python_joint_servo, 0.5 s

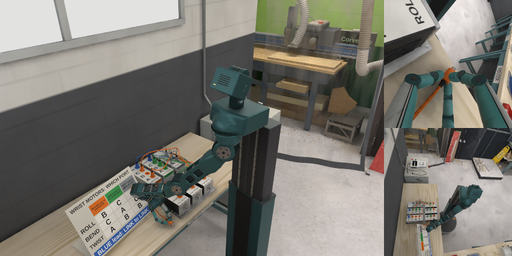R joints 56 35 41 -27 -111 -114, 244 -259 37, -19 72 -67, 79 51 33, 14, tips 0 -18 152, 9 5 149, -15 9 152. Torso joints 757. Base. Camera 852 757 1252, -54 -69 -48, -78 62 -2
arm.servo_j([0.976, 0.610, 0.718, -0.463, -1.937, -1.990])
arm.gripper.move(0.014)
arm.move_thumb(0.000, -0.018, 0.152)
arm.move_index(0.009, 0.005, 0.149)
arm.move_middle(-0.015, 0.009, 0.152)
torso.move(0.757)
base.move(0.000, 0.000, 0.000)

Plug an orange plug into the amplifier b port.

arm.servo_j([0.910, 0.550, 0.858, -0.526, -1.920, -2.114])
arm.gripper.move(0.000)
arm.move_thumb(0.000, -0.007, 0.147)
arm.move_index(0.007, 0.004, 0.148)
arm.move_middle(-0.002, -0.001, 0.144)
